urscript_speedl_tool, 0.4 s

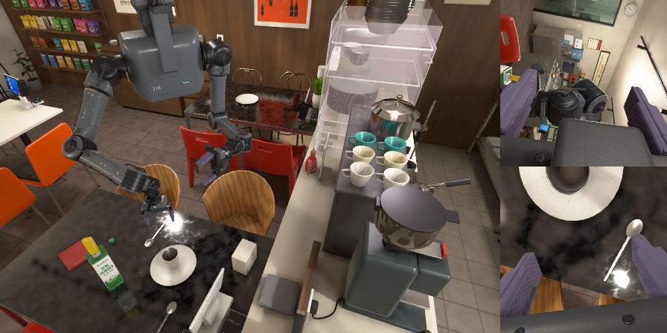R -420 959 814, 0 100 0, -98 0 -19, 94. L -210 729 855, -57 0 -82, 0 -100 0, 94. Base. Camera 1212, -2 63 77, 100 3 0

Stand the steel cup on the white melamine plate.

halt
